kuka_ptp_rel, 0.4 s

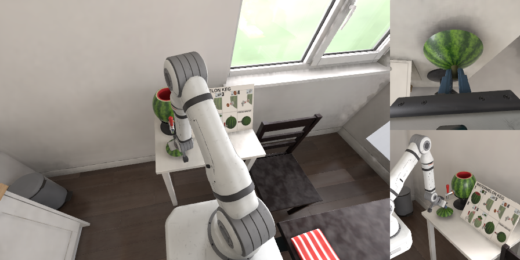R joints -17 49 129 0 -37 0, 558 152 72, 61 19 -77, -30 96 0, 12. Torso joints 609. Base. Head -10 50. Camera 0 137 837, 63 -11 -77, -17 -98 0

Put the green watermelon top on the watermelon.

PTP_REL {A1 -0.60, A2 -1.96, A3 2.36, A4 0.63, A5 -0.39, A6 -0.04}
GRIP(7.7)
